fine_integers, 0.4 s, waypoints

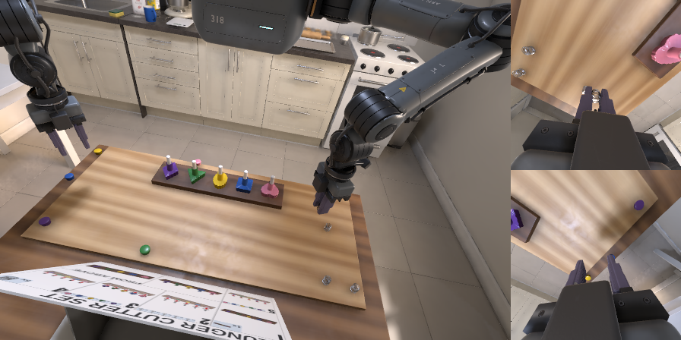R 398 -369 157, 0 0 -100, 77 -64 0, 42. L 386 300 103, 1 0 -100, -91 -43 -1, 16. Base. Camera 828 133 604, -73 -4 -69, -16 98 11
39829,-36938,15733,28443,13302,-6,4225,38627,29976,10289,-26492,16823,-105,1633,0,0,0

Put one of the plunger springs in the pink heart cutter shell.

39833,-36948,15742,28429,13278,5,4225,31970,18255,13326,-26520,16853,-53,821,-1,-6,0
